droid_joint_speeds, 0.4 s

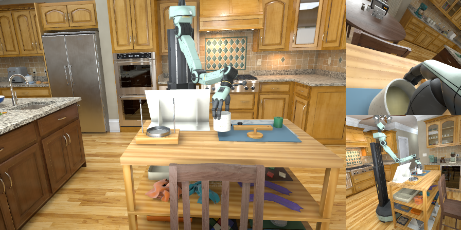R joints -22 28 77 -34 -89 64, 703 138 136, 0 0 -100, 69 -72 0, 91, tips 20 3 149, 31 113 150, 8 113 150, -13 49 71. Torso joints 842. Base. Camera 1943 -246 496, -96 7 -27, 9 100 -3

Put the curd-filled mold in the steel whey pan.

[0.33, -0.38, 0.83, 0.16, -0.13, -0.63, 0.34, 0.000, 0.000, 0.000, 0.000, 0.000, 0.000, 0.000, 0.000, 0.000, -0.001, 0.004, -0.007, 0.000, 0.000, 0.000, 0.000]
